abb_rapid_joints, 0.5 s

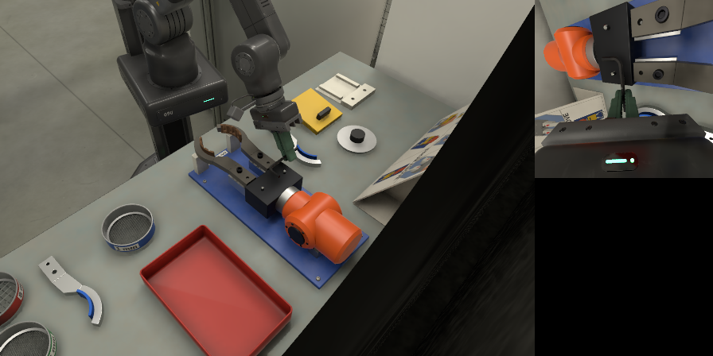R joints -17 35 107 -12 9 -76, 570 81 99, 49 12 -87, -84 -21 -50, 5. Torso joints 436. Base. Camera 1059 -277 723, -55 34 -76, 51 86 2
MoveAbsJ [-16.9,34.8,106.8,-12.1,8.6,-75.7], vmax, fine, tool0;
g_MoveTo 5.3;
Set_torso [436.4];
Set_base [0.0,0.0,0.0];

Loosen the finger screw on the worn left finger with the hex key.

MoveAbsJ [-17.3,32.8,100.7,-5.6,24.0,-84.9], vmax, fine, tool0;
g_MoveTo 4.6;
